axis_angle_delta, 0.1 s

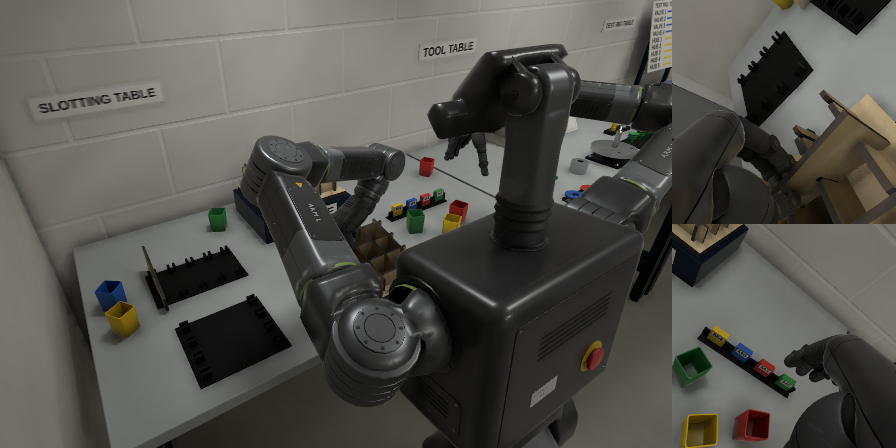R 425 -365 203, 0 0 -100, 100 0 0, 96, tips 15 -12 123, 21 106 124, 4 106 125, -13 107 122, -28 104 102. L 410 9 79, -18 5 -98, -1 -100 -4, 0, tips 14 -39 124, 24 -54 125, 6 -55 125, -10 -43 56, -22 -42 51. Base. Camera -223 430 634, 72 -45 -53, -54 -84 -1

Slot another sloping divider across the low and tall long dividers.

right position: 0.0 0.0 0.1; rotation: 0.00 -1.00 0.04 0.1
left position: 0.1 0.0 -1.6; rotation: -0.58 -0.78 0.22 0.2; gripper: 0.0; thumb: 0.2 -2.2 -0.9; index: -0.2 1.0 -0.5; middle: 0.0 1.1 -0.6; ring: 0.0 0.0 -0.1; little: 0.0 0.0 0.0
base: 0.0 0.0 0.0
